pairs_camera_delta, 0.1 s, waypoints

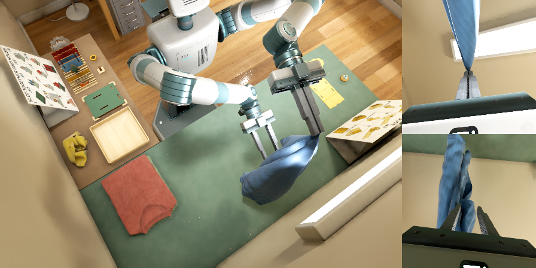R 283 79 1092, 42 90 10, 89 -43 18, 50. L 278 -11 652, 27 93 -24, 96 -25 10, 3. Base. Camera 1452, 1 -35 -94

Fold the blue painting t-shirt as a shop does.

R: position x=+15 y=+38 z=+2 rotation rx=+0.0 ry=-0.2 rz=-0.8 | L: position x=+0 y=+0 z=-1 rotation rx=-0.2 ry=+0.1 rz=+0.0 grip=+3 | base forward=+0 left=+0 turn_left=+0.0
